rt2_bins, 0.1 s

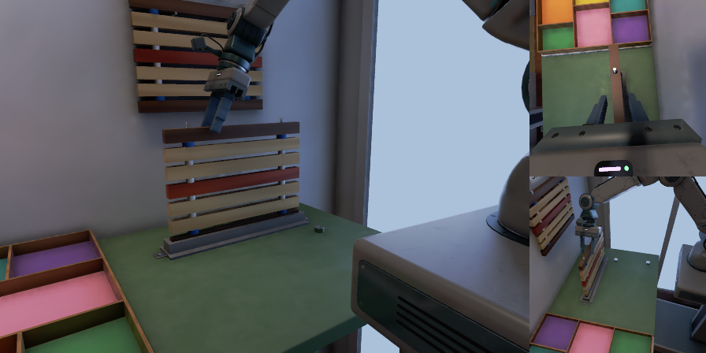R 619 218 263, -5 42 -91, 99 11 0, 38. Base. Camera -103 461 315, 87 -45 -21, -46 -89 -1

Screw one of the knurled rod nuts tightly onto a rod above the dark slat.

0 122 122 137 124 127 144 166 128 128 128
